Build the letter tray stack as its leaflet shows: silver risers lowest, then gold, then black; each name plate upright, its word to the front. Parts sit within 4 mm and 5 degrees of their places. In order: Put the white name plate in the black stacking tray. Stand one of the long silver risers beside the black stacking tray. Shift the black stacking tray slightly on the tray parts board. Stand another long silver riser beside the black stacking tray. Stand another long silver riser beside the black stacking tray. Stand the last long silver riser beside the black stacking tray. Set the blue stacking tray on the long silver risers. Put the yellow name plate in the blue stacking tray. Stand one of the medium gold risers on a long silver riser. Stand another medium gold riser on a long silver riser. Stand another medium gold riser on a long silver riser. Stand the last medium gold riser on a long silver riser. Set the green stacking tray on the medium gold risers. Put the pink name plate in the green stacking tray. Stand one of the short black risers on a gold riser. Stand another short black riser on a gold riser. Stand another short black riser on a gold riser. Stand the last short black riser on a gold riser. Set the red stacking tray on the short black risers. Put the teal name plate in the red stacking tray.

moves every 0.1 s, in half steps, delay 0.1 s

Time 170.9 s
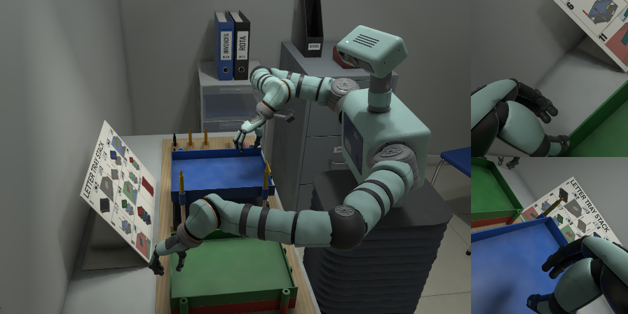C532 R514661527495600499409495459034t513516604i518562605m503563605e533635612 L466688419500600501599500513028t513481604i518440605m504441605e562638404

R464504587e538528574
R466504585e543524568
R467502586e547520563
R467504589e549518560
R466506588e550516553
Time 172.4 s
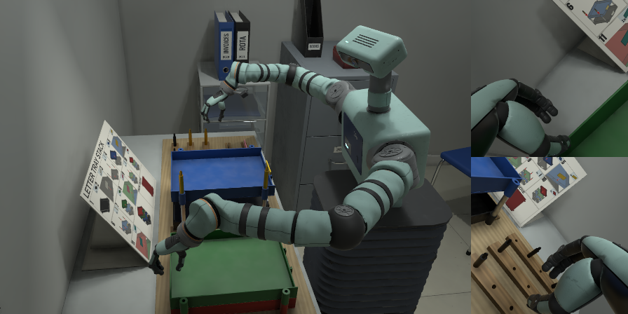C532 R483673598498600500403498476034t513516604i518562605m503563605e566645647 L466688420500600501599500513028t513481604i518440605m504441605e561638404

R468524582501514498500
R471540569500512500500
R477556551500510500500
R489568527
R499570504
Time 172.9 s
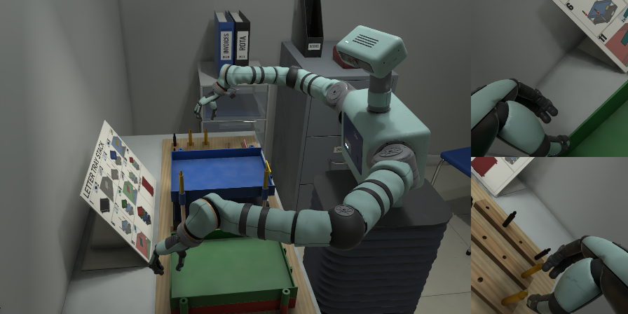C532 R476685616500600499401500486034t513516604i518562605m503563605e567650647 L466688420500600501599500513028t513481604i518440605m504441605e561638404

R502562497
R502554497
R502542497
R502532497
R501520498
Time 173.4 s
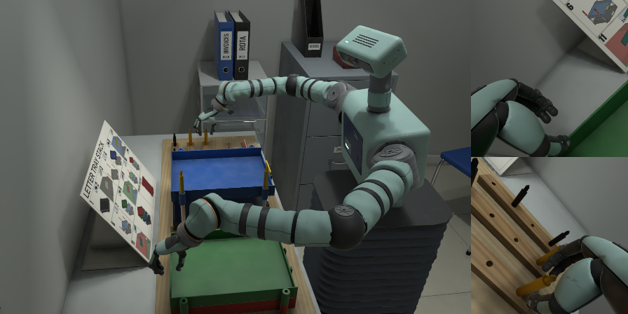C532 R475700616500600500401500486034t513516604i518562605m503563605e568657646 L466688420500600501599500513028t513481604i518440605m504441605e561638404

R501510498
R503504500
hold
hold
hold
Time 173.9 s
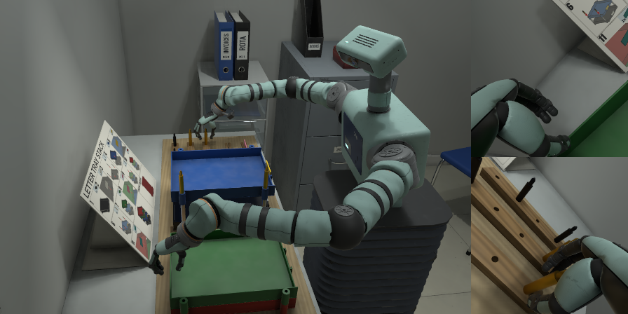C532 R475704616500600500401500486034t513516604i518562605m503563605e568659646 L466688420500600501599500513028t513481604i518440605m504441605e561638404

hold
R501496498
R502496497
R502496497
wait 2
Rt500503500i500498500m500498500
R502498501t500505500i500496500m500496500
Rt500505500i500496500
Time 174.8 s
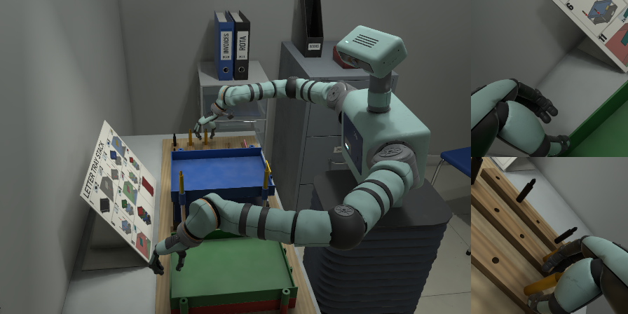C532 R475704616500600500401500486032t513517604i518561605m503562605e568659646 L466688420500600501599500513028t513481604i518440605m504441605e561638404

R503500500t500504500i500496500m500496500
R503498500t500504500i500496500m500496500
Rt500504500i500496500m500496500
Rt500504500i500496500m500496500
Rt500503500i500496500m500496500
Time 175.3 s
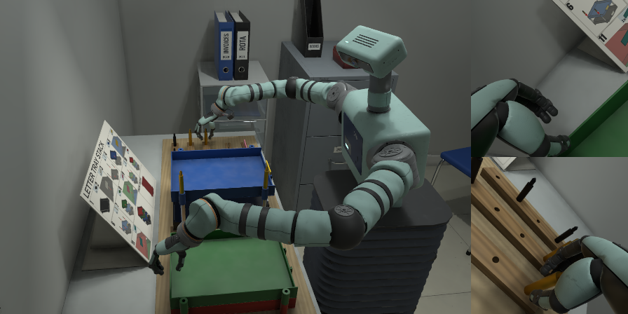C532 R475704616500600500401500486019t513524604i518555605m503556605e568659646 L466688420500600501599500513028t513481604i518440605m504441605e561638404

Rt500503500i500496500m500496500
Rt500504500i500496500m500496500
Ri500495500m500496500
Rt499504500m500496500
Rt500501499i500499499m500501500
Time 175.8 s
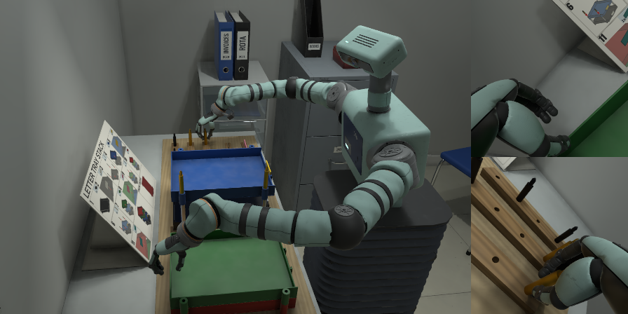C532 R475704616500600500401500486009t513528604i518550605m503550605e568659646 L466688420500600501599500513028t513481604i518440605m504441605e561638404

Rt500506498i499497498m500500499
Rt501507497
Rt501507498i499496499m500498499
hold
Rt501505499i500495499
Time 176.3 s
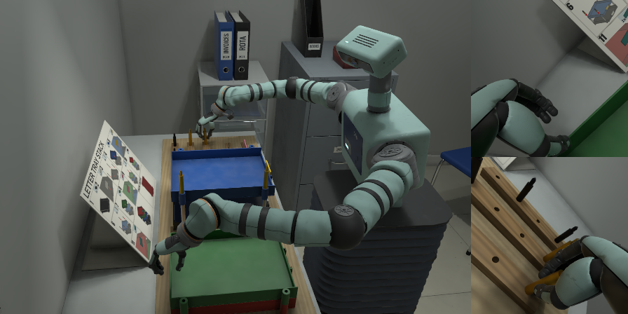C532 R475704616500600500401500486007t513530604i517549605m503550604e568659646 L466688420500600501599500513028t513481604i518440605m504441605e561638404

hold
hold
Rt501507498i500495498
Rm500498500
hold
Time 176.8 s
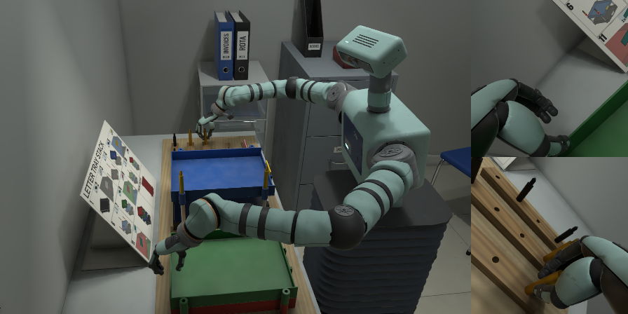C532 R475704616500600500401500486007t513530604i518549605m503549604e568659646 L466688420500600501599500513028t513481604i518440605m504441605e561638404

R503492500
R503486500t501508498m500498499
R502478501i499494499
R500470500m500497499
R500460497t501508497i499493498
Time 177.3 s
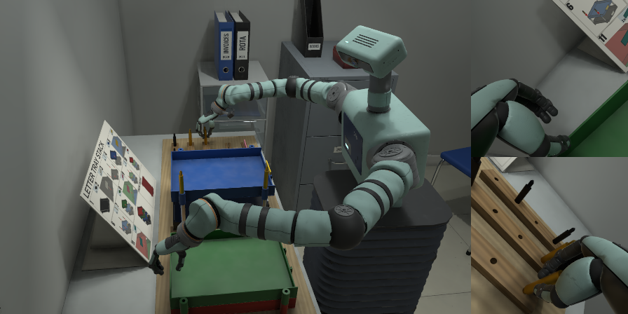C532 R475701616500600500401500486006t513531604i518549605m503549605e567657646 L466688420500600501599500513028t513481604i518440605m504441605e561638404

R501452498t501509497i499492497m501496499
R503442500
R504434498t501510497
R503428487
R496426469
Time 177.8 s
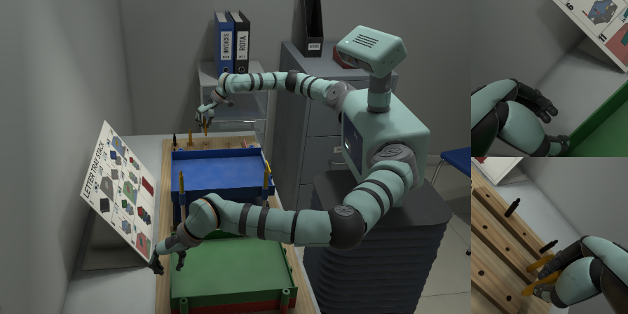C532 R475686615500600500401500487006t513530604i517548605m504548605e566649647 L466688420500600501599500513028t513481604i518440605m504441605e561638404

R490438448
R485452432
R483462422
R484466421
R485466419
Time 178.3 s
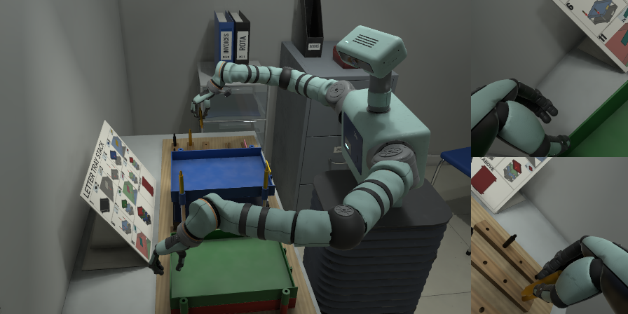C532 R471673599500600500401500486006t513530604i517548605m504548605e554647639 L466688420500600501599500513028t513481604i518440605m504441605e561638404

R485466419
R485464419
R485464419
R487466420
R488470419
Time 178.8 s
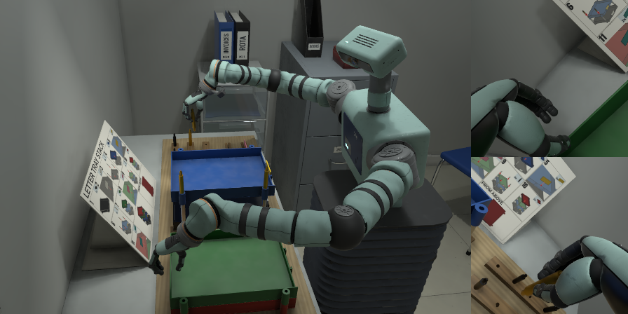C532 R466664576500600500401500486006t513530604i517548605m504548605e541643625 L466688420500600501599500513028t513481604i518440605m504441605e562638404

R487476420
R484482421
R485490426
R485494435
R488496444
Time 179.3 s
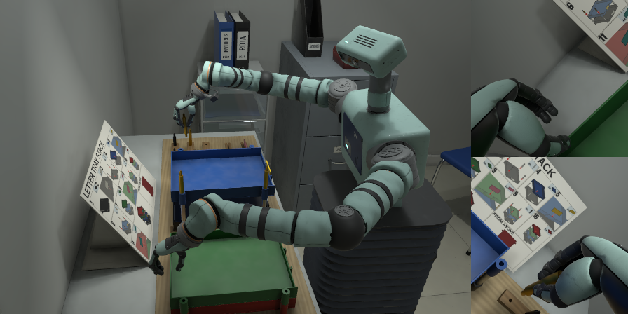C532 R461660554500600500401500487006t513530604i517548605m504548605e531640608 L466688419500600501599500513028t513481604i518440605m504441605e562638404

R492500455
R498510470
R500518484
R501516496
R502510501
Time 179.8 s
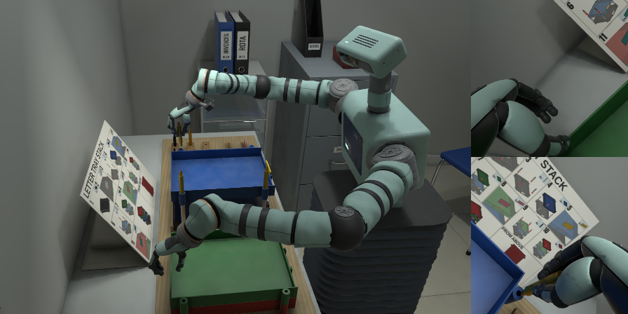C532 R459663545500600500401500487006t513530604i517548605m504548605e529642602 L466688419500600501599500513028t513481604i518440605m504441605e562638404

hold
hold
hold
Rt502510497i500494498m500496498
hold
R503498502
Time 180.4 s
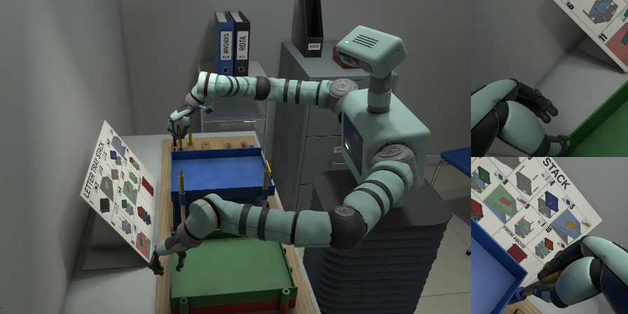C532 R458664545500600500401500486005t513530604i518548605m504548605e529642602 L466688419500600501599500513028t513481604i518440605m504441605e562638404

hold
hold
R503496502
hold
hold
R503496502499500504500
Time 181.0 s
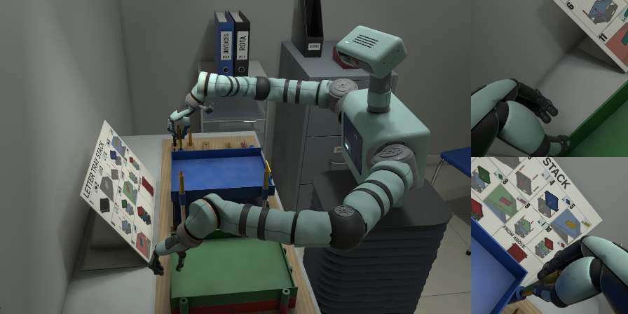C532 R459664545500600500401500486005t514530604i518548605m503548605e529642602 L466688419500600501599500513028t513481604i518440605m504441605e562638404

R503498502498500506500
R505498504498500506500
R505498504498500506500
R503500502
R503500502
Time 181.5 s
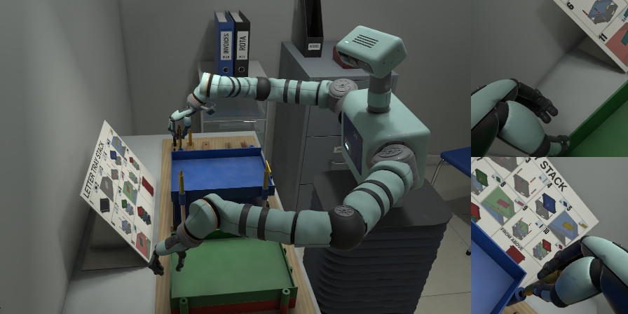C532 R459664545495600498401495486005t514530604i518548605m503548605e530644604 L466688419500600501599500513028t513481604i518440605m504441605e562638404

R503502502
R503502502
R503502502t500509497m500496498
R502502501
R502504501
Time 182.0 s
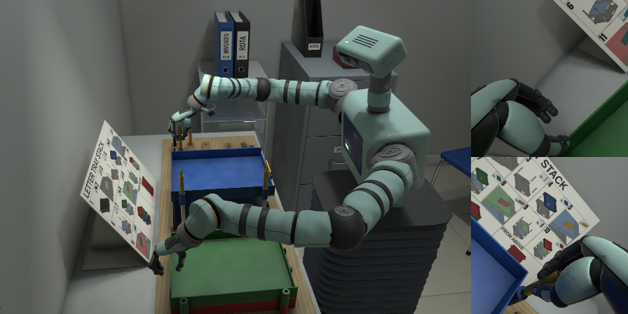C532 R459666545495600499401495487005t514530604i518548605m503548605e530644604 L466688419500600501599500513028t513481604i518440605m504441605e562638404

R503504502
R503504502
R503504502
R503506502
R502506501
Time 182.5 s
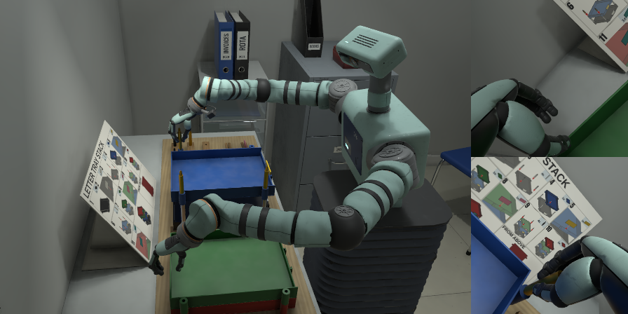C532 R459668545495600498401495486005t514530604i518548605m503548605e530645605 L466688419500600501599500513028t513481604i518440605m504441605e562638404

R502504501
R503504502
hold
R502498501
R500498503
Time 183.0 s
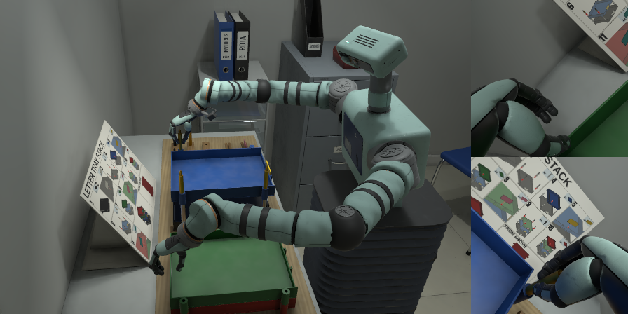C532 R459669545495600498401494486005t514531604i518548605m503548604e530646605 L466688419500600501599500513028t513481604i518440605m504441605e561638404

hold
hold
R503498502
hold
Rt499508497i500495498
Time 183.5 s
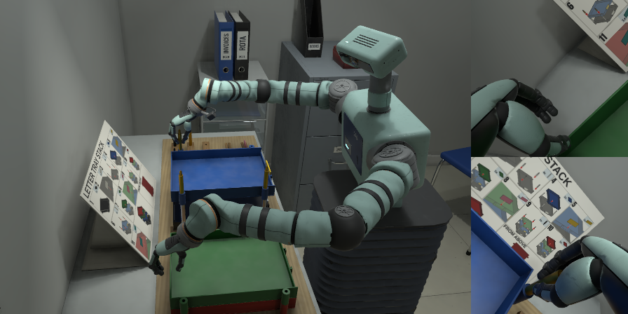C532 R459669545495600498401495486005t514531604i518548605m503548604e530646605 L466688419500600501599500513028t513481604i518440605m504441605e562638404

Rt500503499i500498499m500499499
Rt500499500i500501500m500501500
R503496502t500499500
Rt500498500i500502500m500502500
Rt500498500i500502500m500502500
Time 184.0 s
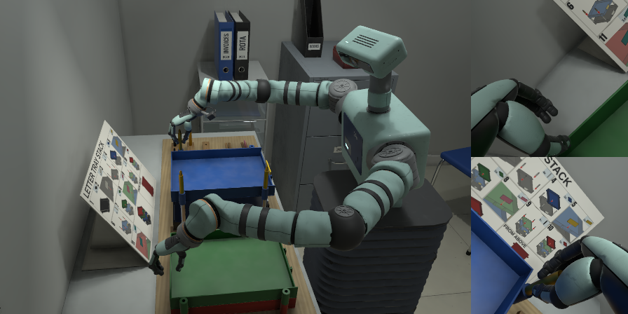C532 R459669545495600499401495487008t513529604i518549605m503549605e530646605 L466688419500600501599500513028t513481604i518440605m504441605e562638404

Rt500496500i500506500m500505500
Rt500490500i500511500m500510500
Rt500489500i500511500m500511501
hold
Rt499496500
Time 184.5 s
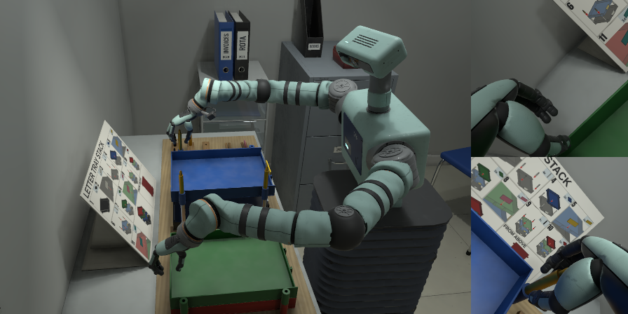C532 R459669545495600499401495487028t513519604i518560605m503560605e530646605 L466688419500600501599500513028t513481604i518440605m504441605e562638404

hold
Ri499500500
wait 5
R503488502
R503480502
R502470507
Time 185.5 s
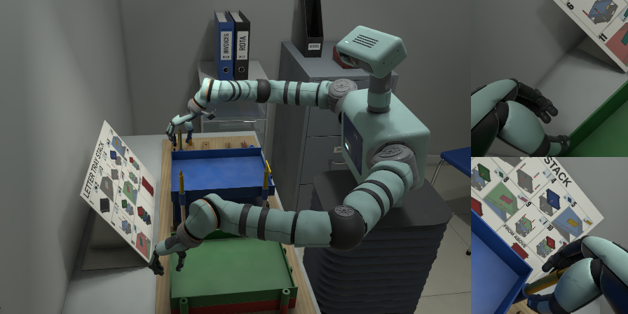C532 R459667546495600499401495486033t513517604i517562605m503562605e530645605 L466688419500600501599500513028t513481604i518440605m504441605e562638404

R502462514
R498468532
R495480552
R494492569
R493500579
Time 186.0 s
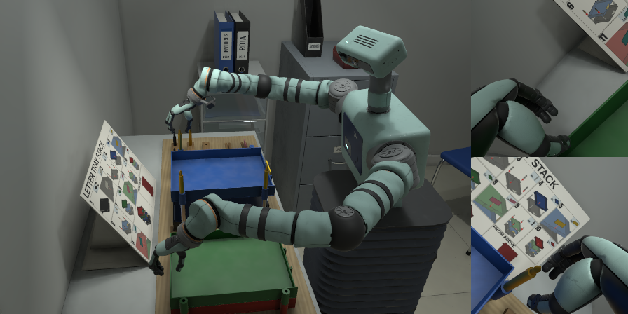C532 R458661554495600498401495487033t513517604i517562605m503562605e532642611 L466688419500600501599500513028t513481604i518440605m504441605e562638404

R497510584
R501516585501500498500
R504522585
R504524585501502498500
R504526585502502497500
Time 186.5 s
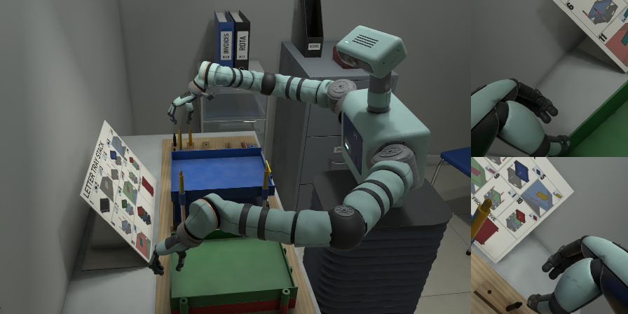C532 R457666577496600499401495487033t512517604i517562605m503562605e540646624 L466688420500600501599500513028t513481604i518440605m504441605e562638404

R506528586501500496500
R507528587
R508528586501500498500
R508526583501500498500
R505526578500500497500
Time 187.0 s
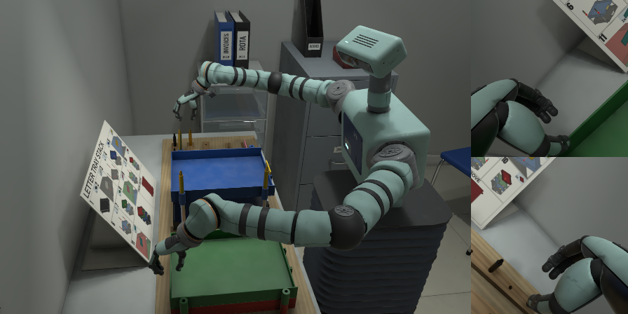C532 R458674601498600500401498487033t512517604i517562605m503562605e549649634 L466688420500600501599500513028t513481604i518440605m504441605e562638404

R503540564
R504558544501500498500
R504566524
R503566505
R504560498
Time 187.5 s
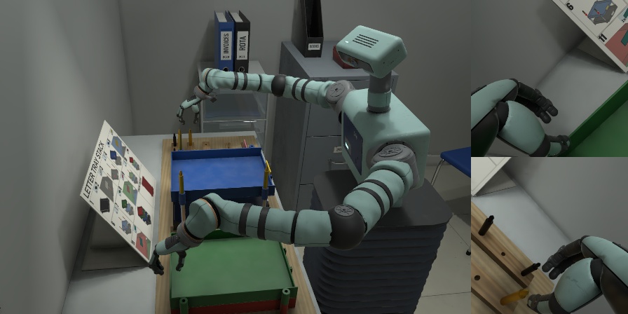C532 R459689614500600499401500487033t512517604i517562605m503562605e553655636 L466688420500600501599500513028t513481604i518440605m504441605e561638404

R506552499
R504542501
R503532500
R503522500
R503512500
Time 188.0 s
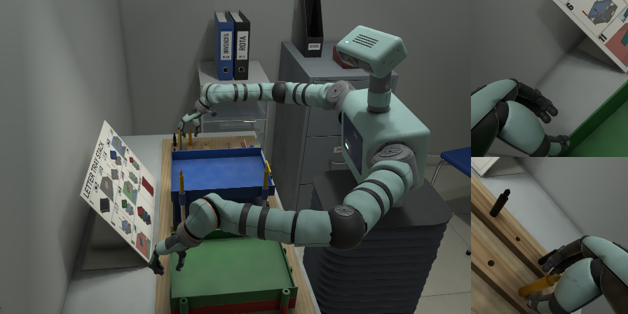C532 R459702614500600500401500487033t512517604i517562605m503562605e554661635 L466688420500600501599500513028t513481604i518440605m504441605e562638404

hold
R503498500
hold
hold
R503496500
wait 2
R502496497
hold
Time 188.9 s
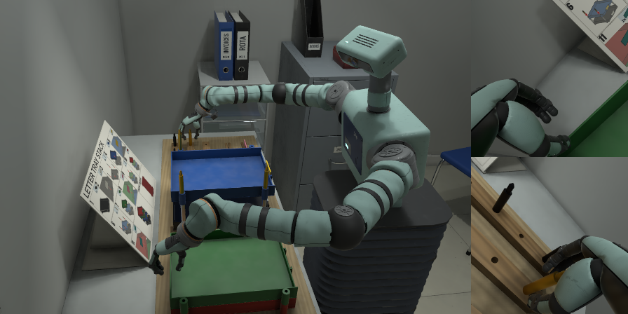C532 R459703614500600500401500487033t512517604i517562605m503562605e554661635 L466688420500600501599500513028t513481604i518440605m504441605e561638404

hold
hold
R502498501t500505500i500495500m501495500
R502502501
R502502501i500495500m500495500
Rt500504500i500495500m500495500
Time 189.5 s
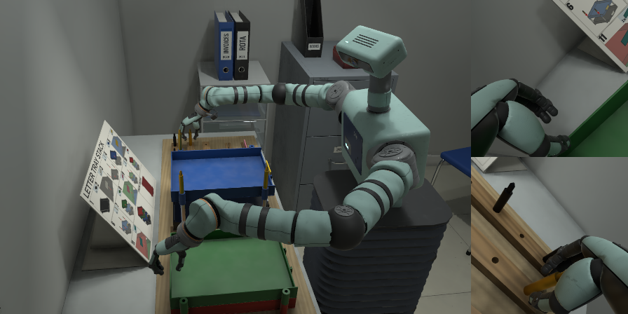C532 R459704614500600500401500487025t513520604i517558605m504558605e554661635 L466688420500600501599500513028t513481604i518440605m504441605e562638404

R503498500t500504500i500495500m500495500
Rt500504500i500495500m500494500
Rt500504500i500495500m500494500
Rt500504500i500495500m500494500
Rt500504500i500495500
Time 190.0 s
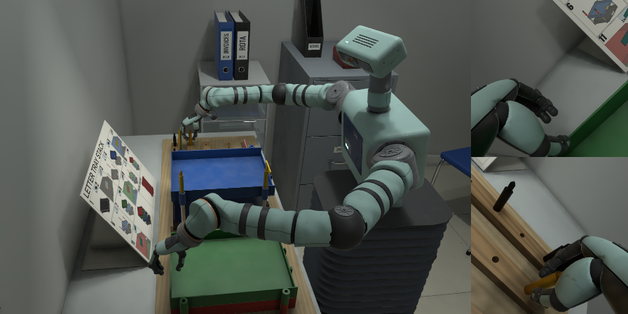C532 R459704614500600500401500487013t513526604i517551605m504550606e554661635 L466688420500600501599500513028t513481604i518440605m504441605e562638404

Rt500504500
Rt500501499i500498499
Rt500505498i500496498m500498499
Rt501508498i500495498
Rt501508498m500497499
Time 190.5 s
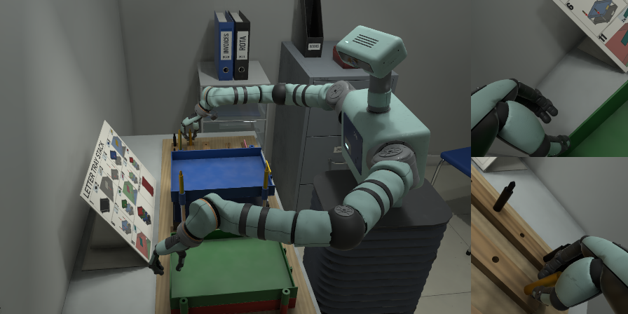C532 R459704614500600500401500487007t513528604i518548605m504547605e554661635 L466688420500600501599500513028t513481604i518440605m504441605e561638404

Rm500497499
Rt501507498i500494498
Rt501508498
hold
hold
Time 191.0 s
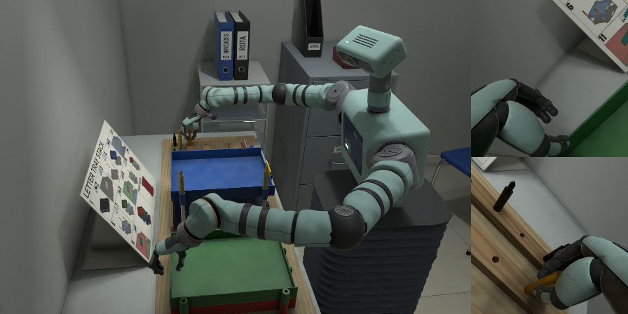C532 R459704614500600500401500487006t513529604i518548605m503546605e554661635 L466688420500600501599500513028t513481604i518440605m504441605e562638404

R502492501
R502486501
R503478500
R502468497
R501456498
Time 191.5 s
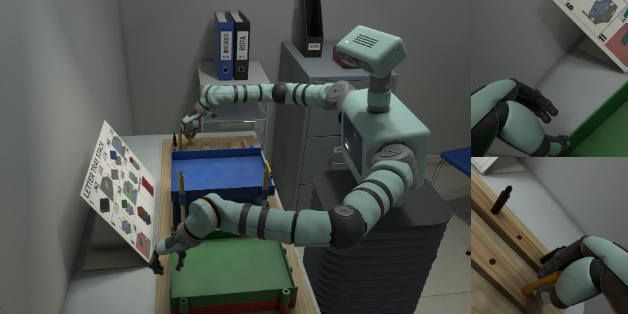C532 R459700614500600500401500487006t513529604i518548605m503546605e554660635 L466688420500600501599500513028t513481604i518440605m504441605e562638404

R503448500
R503438500
R504430495
R514424486
R527424476
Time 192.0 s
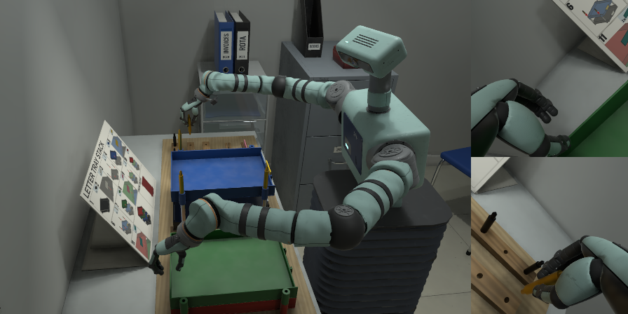C532 R460683612500600500401500487006t513529604i518548605m503546605e553652637 L466688420500600501599500513028t513481604i518440605m504441605e562638404

R544440461i499493498m500497499
R558460446t501509497m500497498
R563470443t501510497i499492497m500496498
R565472444
R566470443
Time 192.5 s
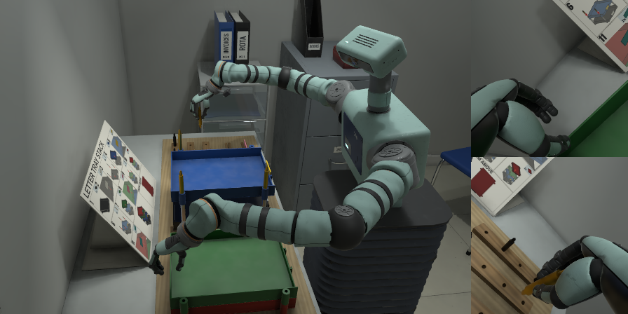C532 R475672599499600500401499487005t513529604i518547605m503546605e558645642 L466688420500600501599500513028t513481604i518440605m504441605e561638404

R567470441
R567470441
R565470441
R565472441
R564470439
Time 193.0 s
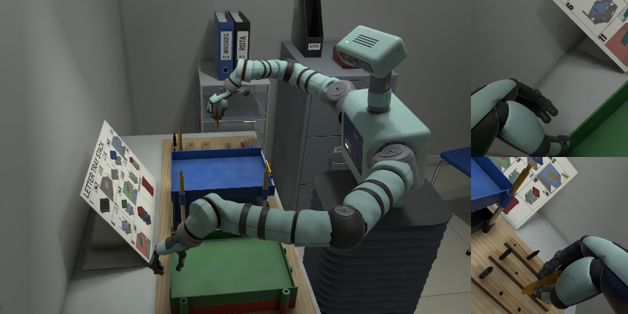C532 R492664582499600500401499487005t513529604i518547605m503545605e560638643 L466688420500600501599500513028t513481604i518440605m504441605e561638404

R564472436500496497500
R564478436500492497500
R564484436498488499500
R563488437498486499500
R560494443498486499500
